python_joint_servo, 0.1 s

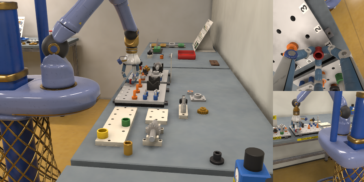R joints -16 36 39 115 -34 42 -39, 339 305 33, -1 -1 -100, -43 90 -1, 20, tips 0 -18 146, 16 9 146, -16 9 146. Torso joints 530. Base. Camera 578 -1182 446, -14 94 -30, 99 14 -1
arm.servo_j([-0.279, 0.631, 0.683, 2.006, -0.600, 0.726, -0.679])
arm.gripper.move(0.020)
arm.move_thumb(0.000, -0.018, 0.146)
arm.move_index(0.016, 0.009, 0.146)
arm.move_middle(-0.016, 0.009, 0.146)
torso.move(0.530)
base.move(0.000, 0.000, 0.000)

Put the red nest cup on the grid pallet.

arm.servo_j([-0.282, 0.638, 0.676, 2.006, -0.606, 0.719, -0.677])
arm.gripper.move(0.005)
arm.move_thumb(0.001, -0.007, 0.141)
arm.move_index(0.004, 0.003, 0.140)
arm.move_middle(-0.003, 0.000, 0.139)
